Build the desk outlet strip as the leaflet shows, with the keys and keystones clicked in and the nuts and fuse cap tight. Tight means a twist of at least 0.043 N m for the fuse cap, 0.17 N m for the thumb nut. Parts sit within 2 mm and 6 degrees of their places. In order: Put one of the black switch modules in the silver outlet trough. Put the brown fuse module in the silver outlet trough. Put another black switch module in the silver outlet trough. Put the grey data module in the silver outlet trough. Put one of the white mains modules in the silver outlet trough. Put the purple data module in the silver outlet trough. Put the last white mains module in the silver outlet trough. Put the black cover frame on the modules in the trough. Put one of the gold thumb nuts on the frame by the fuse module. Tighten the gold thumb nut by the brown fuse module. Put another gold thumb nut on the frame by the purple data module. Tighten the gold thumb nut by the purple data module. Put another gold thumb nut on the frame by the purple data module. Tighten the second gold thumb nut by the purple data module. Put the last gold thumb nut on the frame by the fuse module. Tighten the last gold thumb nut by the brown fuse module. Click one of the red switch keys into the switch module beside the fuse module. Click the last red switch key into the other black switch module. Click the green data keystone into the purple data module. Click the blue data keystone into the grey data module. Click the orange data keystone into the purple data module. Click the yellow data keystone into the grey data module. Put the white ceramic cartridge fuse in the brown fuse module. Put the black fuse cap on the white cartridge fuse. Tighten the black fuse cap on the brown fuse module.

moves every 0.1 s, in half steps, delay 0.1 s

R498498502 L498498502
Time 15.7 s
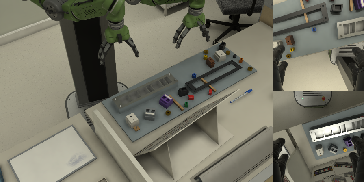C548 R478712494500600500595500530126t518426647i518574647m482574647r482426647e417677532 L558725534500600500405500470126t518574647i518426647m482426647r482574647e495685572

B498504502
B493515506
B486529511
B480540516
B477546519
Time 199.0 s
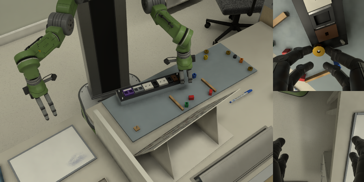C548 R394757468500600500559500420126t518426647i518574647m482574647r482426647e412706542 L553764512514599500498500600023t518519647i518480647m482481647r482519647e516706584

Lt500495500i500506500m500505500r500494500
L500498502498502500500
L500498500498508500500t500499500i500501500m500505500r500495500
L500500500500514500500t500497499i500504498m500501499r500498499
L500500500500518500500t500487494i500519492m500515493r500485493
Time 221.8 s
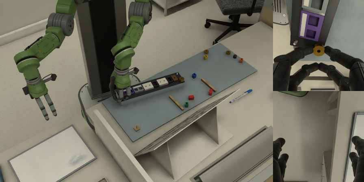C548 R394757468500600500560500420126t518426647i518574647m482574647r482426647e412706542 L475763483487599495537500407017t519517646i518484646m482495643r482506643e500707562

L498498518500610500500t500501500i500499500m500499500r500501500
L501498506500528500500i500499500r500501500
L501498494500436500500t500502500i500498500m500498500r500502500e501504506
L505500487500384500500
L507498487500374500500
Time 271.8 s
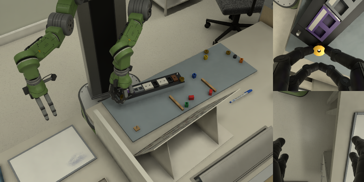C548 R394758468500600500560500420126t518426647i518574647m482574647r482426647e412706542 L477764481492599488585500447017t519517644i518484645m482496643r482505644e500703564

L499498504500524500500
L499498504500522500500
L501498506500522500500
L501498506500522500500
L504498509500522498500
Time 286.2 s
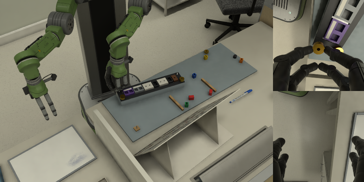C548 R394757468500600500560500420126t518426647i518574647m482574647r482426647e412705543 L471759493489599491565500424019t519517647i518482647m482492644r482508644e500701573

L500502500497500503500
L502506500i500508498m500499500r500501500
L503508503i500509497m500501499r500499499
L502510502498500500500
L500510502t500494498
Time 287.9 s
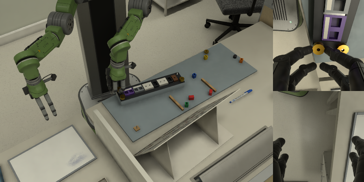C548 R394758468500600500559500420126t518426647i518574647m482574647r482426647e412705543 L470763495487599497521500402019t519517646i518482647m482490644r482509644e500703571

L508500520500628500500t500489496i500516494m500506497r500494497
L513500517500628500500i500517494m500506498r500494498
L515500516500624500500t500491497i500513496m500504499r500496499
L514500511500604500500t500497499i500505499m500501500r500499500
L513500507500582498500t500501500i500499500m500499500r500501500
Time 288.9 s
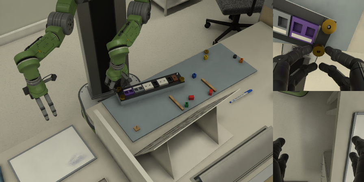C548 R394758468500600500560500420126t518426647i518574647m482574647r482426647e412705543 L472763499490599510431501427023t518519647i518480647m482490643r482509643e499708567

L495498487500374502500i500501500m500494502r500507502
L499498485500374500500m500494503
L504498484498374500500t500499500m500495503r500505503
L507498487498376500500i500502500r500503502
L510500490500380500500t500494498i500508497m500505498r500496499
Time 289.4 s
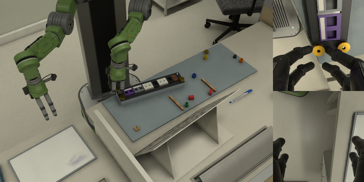C548 R394758468500600500559500420126t518426647i518574647m482574647r482426647e412705543 L471763494488599494545500411023t518519647i518481647m482483646r482517646e500706572

L507500495500440500500t500490496i500515494m500513495r500487495
L497498503500530500500t500486494i500520492m500519492r500481492
L493498513500598500500m500514494
L494498517500622502500t500487495
L498498518500626502500m500508497r500492497
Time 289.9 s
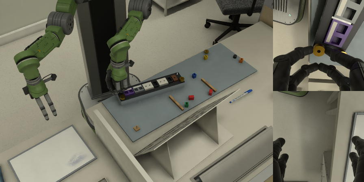C548 R394758468500600500560500420126t518426647i518574647m482574647r482426647e412705543 L471764494488599495542501409017t518517646i518484646m482494642r482506642e500707571

L500498518500624500500i500519493
L504498519500626500500
L506498518500626500500i500518493
L511498515500624500500t500494498i500509497m500504498r500496498
L513498513500620500500t500500499i500500499m500500499r500500499
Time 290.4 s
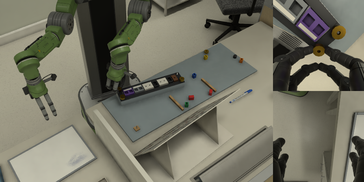C548 R394757468500600500560500420126t518426647i518574647m482574647r482426647e412705543 L471764499489599508446501416017t518517646i518484646m482494643r482506643e499707568

L506498508500562500500t500501500i500499500m500499500r500501500
L496498499500470500500t500501500i500498500m500498500r500502500
L491498494500402500500t500501500
L492500492500378502500
L494500488498374500500
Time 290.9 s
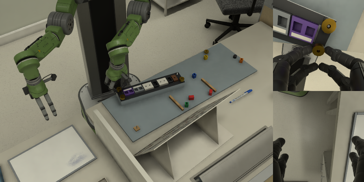C548 R394758468500600500559500420126t518426647i518574647m482574647r482426647e412705543 L472763499489599509439501420022t518519646i518481646m482492643r482508643e499707568

L497500485498374500500t500499500
L499498485500376500500i500501500
L503498486500376502500t500501500i500500501m500493503r500507503
L507498487500376500500i500501500m500493504r500507504
L509498488500378500500t500495499i500508498m500501501r500499501
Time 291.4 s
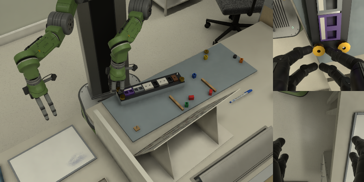C548 R394758468500600500559500420126t518426647i518574647m482574647r482426647e412705543 L471764494487599494544501410023t518520646i518481647m482489644r482511644e500706572

L505498495500440500500t500490497i500515494m500512496r500488496
L499500506498532500500t500487495i500519492m500518492r500482492
L495500513498596500500
L494498517500620500500t500487496i500519493m500511495r500489495
L496498518500626500500
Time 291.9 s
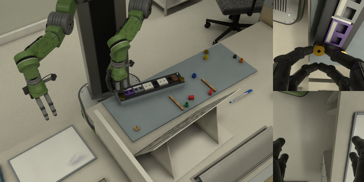C548 R394757468500600500559500420126t518426647i518574647m482574647r482426647e412705543 L471764494487599494542500409017t518517645i518484646m482494643r482506643e500706572

L500498518500626500500
L504500519500626500500i500519492
L508500518502626500500t500491497i500516494m500508497r500492497
L511500515502624500500t500495498i500508497m500504498r500496498
L513500513500620500500t500499500i500499500m500500499r500500499
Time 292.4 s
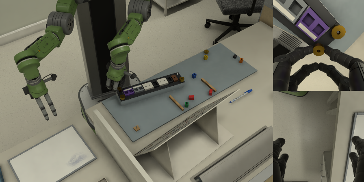C548 R394757468500600500560500420126t518426647i518574647m482574647r482426647e412705543 L472763499489599509437501422017t518517646i518484646m482494643r482506643e499707567

L512500509500590500500t500501500i500499500m500499500r500501500
L507500506500546500500t500502500i500499500m500499500r500501500
Lt500502500i500498500m500498500r500502500
hold
L502498502500498500500i500498500
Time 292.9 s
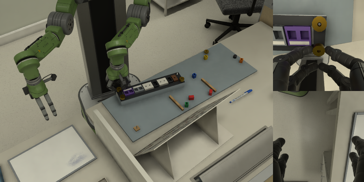C548 R394758468500600500560500420126t518426647i518574647m482574647r482426647e412705543 L473764500496599513407501464022t518519646i518481646m482492643r482508643e498712565

L498498500500470500500t500499500
L490496498500428502500
Re500498498 L487496493498394502500i500501500e508502512
L490498492498380500500m500498501r500502501e507502516
L494498488500376500500m500494501r500505501e507502516
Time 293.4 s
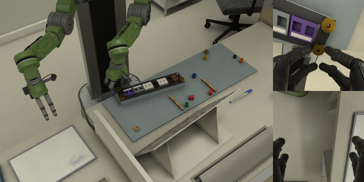C548 R394758468500600500560500420126t518426647i518574647m482574647r482426647e412705543 L472763499490599510430500429023t518519646i518480646m482491643r482509643e499711567

L497498487500376502500r500505501
L499500485500374502500
L503498486500374500500m500495502r500505502
L507498487500378500500i500501500m500497502r500503502
L508498490500382500500t500493498i500509497m500505499r500495499
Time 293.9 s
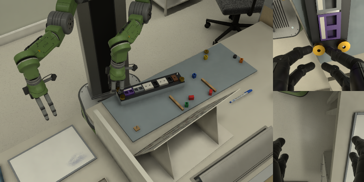C548 R394758468500600500559500420126t518426647i518574647m482574647r482426647e412704543 L471763494487599494543500410022t518519647i518481647m482484645r482515645e500711572

L505500497500440500500t500488496i500516494m500514495r500486495
L497500505500528500500t500486494i500519492m500518492r500482492
L493498513500594500500t500486494m500513494r500487494
L494498517500620500500t500485494i500518493m500509496
L498498520500626502500r500492497
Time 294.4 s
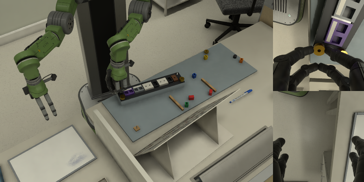C548 R394758468500600500560500420126t518426647i518574647m482574647r482426647e412704543 L471763494488599495541500409017t519517646i518484645m482494642r482506642e500711571

L500498518500626502500m500508497
L504498519500626500500
L508498518498624500500t500487495i500518493
L511498515500622500500t500494498i500509497m500504498r500496498
L511498513500616500500t500501500i500501500m500500499r500501500
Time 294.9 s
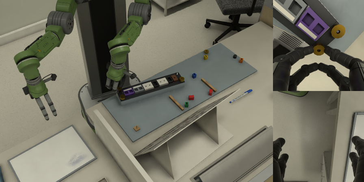C548 R394758468500600500559500420126t518426647i518574647m482574647r482426647e412704543 L472763499489599509436500423017t519517646i518484646m482494642r482506642e499711567

L506498508500558500500i500499500m500499500
L498500500500472500500t500502500i500499500m500498500r500502500
L492500492500406500500
L490500490500382500500e507502514
L492498488500376500500e506506518
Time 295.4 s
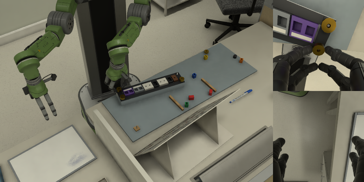C548 R394758468500600500560500420126t518426647i518574647m482574647r482426647e412704543 L471763499489599509438500421023t519519646i518481646m482492643r482508643e499711567

L497498487500374500500i500501499
L499498485500374500500t500499500m500497501r500503501
L503500486498376500500t499500500i500499500m500494503r500506503
L507500487498378500500t500497499i500504499m500497502r500503502
L508498490500382502500t500492497i500512496m500506498r500493498
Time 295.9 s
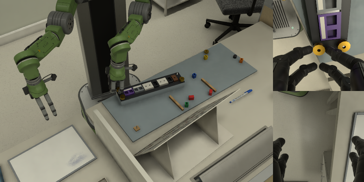C548 R394758468500600500559500420126t518426647i518574647m482574647r482426647e412704543 L471763494488599494543500410022t518519646i518481646m482488644r482512644e500711572

L505498495500440502500t500487495i500519493m500515494r500484494
L499498506500528500500t500487495m500515494r500485494
L495498513500594500500t500486495
L494498517500620500500i500517494
L498498518500626500500
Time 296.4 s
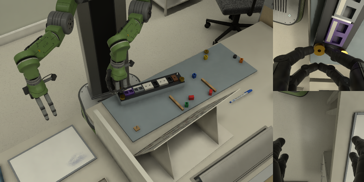C548 R394757468500600500559500420126t518426647i518574647m482574647r482426647e412704543 L471763494488599493550500413017t519517646i518484645m482494643r482505643e500711572

L500498520500626500500i500518493
L504498519500626500500
L508498518500626500500t500488496i500517493
L511498515500622500500t500494498i500509497m500505498r500495498
L511500513500616500500t500500499i500500501m500500501r500500501
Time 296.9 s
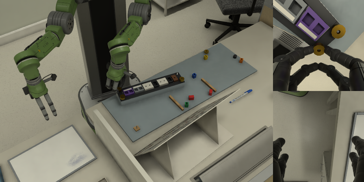C548 R394757468500600500560500420126t518426647i518574647m482574647r482426647e412704543 L471763499489599508445500417017t519517646i518484646m482494643r482505643e499711567

L507500506500558500500t500501500i500499500m500499500r500501500
L498500500500472500500t500502500i500499500m500498500r500502500
L491498494500406500500t500502500i500499499
L490498492500380502500
L492498488498376502500
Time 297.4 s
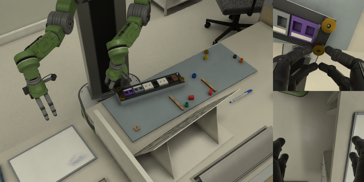C548 R394758468500600500560500420126t518426647i518574647m482574647r482426647e412704543 L472763499490599510430501428023t519519646i518481647m482492643r482508643e499711567

L497500487498374500500t500499500e506504518
L499500485500374500500m500493501r500507501e503504515
L504498484500374502500t500501501i500499501m500493503r500508503e503502515
L507498487500378502500i500503501
L510498490500384500500t499500500i500500501m500497502r500503502
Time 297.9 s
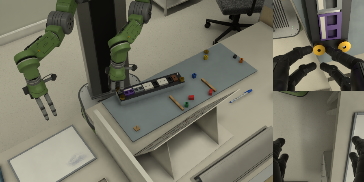C548 R394758468500600500559500420126t518426647i518574647m482574647r482426647e412704543 L471763494487599494543500410024t519520646i518480646m482486645r482514645e500711572

L507500497500442500500t500494498i500509497m500507498r500492498
L497500505500528500500t500488496i500515494m500515494r500484494
L493500513500594500500t500486495i500519492m500518492r500481492
L494498517500620500500t500486495
L498498518500624500500t500486495i500517493m500511495r500489495
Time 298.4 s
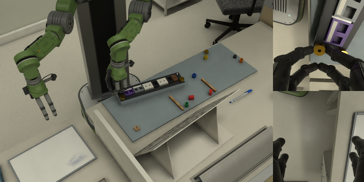C548 R394757468500600500559500420126t518426647i518574647m482574647r482426647e412704543 L471764494488599493550500413018t519518646i518484646m482494643r482506643e500711572

L500498518500624500500i500518493
L504498519500626500500
L508498518500626500500t499488496i500517493m500510496
L511498515500624500500t500494498i500509497m500505498r500495498
L511498513500618500500t500500499i500499500m500500499r500500499
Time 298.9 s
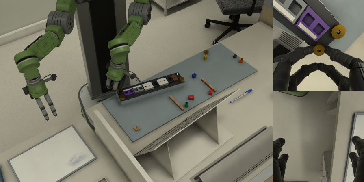C548 R394757468500600500560500420126t518426647i518574647m482574647r482426647e412704543 L472764499489599509436500423017t519517646i518484646m482494643r482505643e499711567

L508498508500586500500t500501500m500499500r500501500
L505500505500542500500t500502500i500499500m500498500r500502500
Lt500502500
hold
Lt500499500i500500499
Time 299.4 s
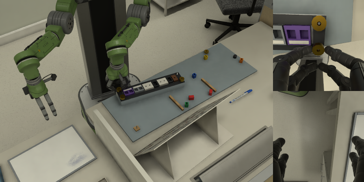C548 R394757468500600500559500420126t518426647i518574647m482574647r482426647e412704543 L473764500495599513407500464022t519519646i518481647m482492643r482508643e498712566

L498498500500474500500t500498500
L495496497500434500500
L491496494500400500500
L492498490498384500500e507502514
L492498488498378500500i500501500e507506516
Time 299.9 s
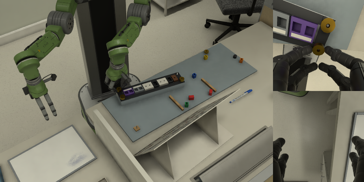C548 R394758468500600500559500420126t518426647i518574647m482574647r482426647e412704543 L471763499490599509436501423022t519519646i518480646m482491643r482508643e499711567

L495498487498374500500
L499498485500374502500i500501500
L503500486500376502500t500501501i500498501m500495503r500506503
L507498487500380500500t500497499i500504499m500498501r500501501
L508498490500390500500t500492497i500512496m500506498r500495498
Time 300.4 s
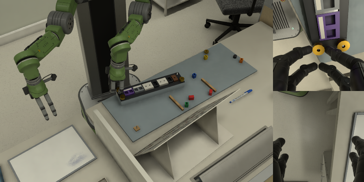C548 R394758468500600500559500420126t518426647i518574647m482574647r482426647e412704543 L471763495487599496530500405022t519519646i518480646m482491644r482509644e500711571

L505500497500444500500t500486495i500519493m500516493r500483493
L499500506498524500500i500518493
L495498513498586500500t500487495
L494498517500614500500
L498498518502624500500i500516494
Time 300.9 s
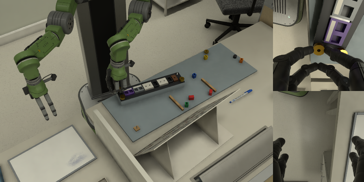C548 R394758468500600500559500420126t518426647i518574647m482574647r482426647e412704543 L471763495488599494538499408017t519517646i518484645m482494643r482505643e500711571

L502500519500626500500t499488496i500515495m500510496r500490496
L506498520500626500500t499489496i500514495m500509496r500491496
L508498518500626500500t500490496i500514495r500492496
L511500515500620500500t500495498i500507498m500504498r500496498
L512500511500608500500t501500500i500499500m500500499r500500499
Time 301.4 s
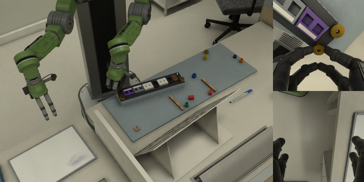C548 R394757468500600500559500420126t518426647i518574647m482574647r482426647e412704543 L472763499490599509434500425017t519517646i518483646m482493643r482505644e499711567

L507500506500552500500t500501500m500499500r500501500
L498500500500474500500t500502500i500498500m500498500r500501500
L493498496500414500500m500498500r500502500
L492498492500386500500i500499500
L492498488500376500500e507502514
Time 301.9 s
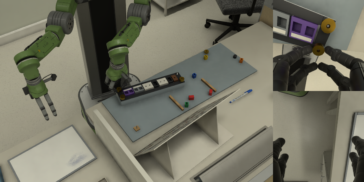C548 R394758468500600500560500420126t518426647i518574647m482574647r482426647e412704543 L472763499490599509437500423023t519519646i518481646m482491644r482507644e499711568

L495498487500374500500e505506515
L499498485498374502500i500501500
L504498484498376500500i500499500m500495502r500506502
L507500487500380500500t500501500i500504500m500494503r500507503
L507498489500390502500
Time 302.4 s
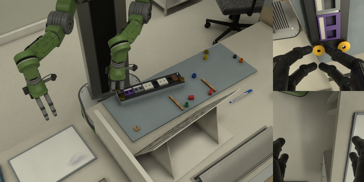C548 R394758468500600500560500420126t518426647i518574647m482574647r482426647e412704543 L471763495487599496531500405023t519519646i518480646m482490644r482509644e500711571

L505500497500446502500
L499498504498526500500t500496499i500504498m500504498r500495498
L495498511500588500500t500490497i500511496m500512495r500487495
L495500515500616500500t500486495i500518492m500519492r500481491
L498500518500624500500m500515494r500485493
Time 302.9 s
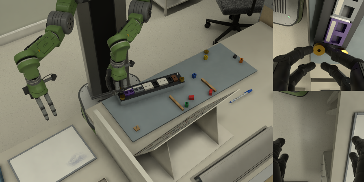C548 R394757468500600500559500420126t518426647i518574647m482574647r482426647e412704543 L471763495487599495538500408018t519517646i518483646m482491643r482507644e500711571

L502498519500626500500t500488496i500518493m500511496r500489495
L504498519500626500500r500489495
L508498518500626500500t500489496
L511498515500620500500t500495498i500509497m500505498r500495498
L512500511500608500500t500500499i500499500m500500499r500500499
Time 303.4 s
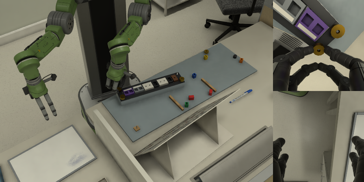C548 R394757468500600500560500420126t518426647i518574647m482574647r482426647e412704543 L472763499490599509434500425017t519517646i518484646m482494643r482505643e499711567

L507500506500554500500t500501500m500499500r500501500
L498498502500474500500t500502500i500499500m500498500r500501500
L491498494500412500500m500499500r500501500
L492500492500386500500
L492500488500376500500
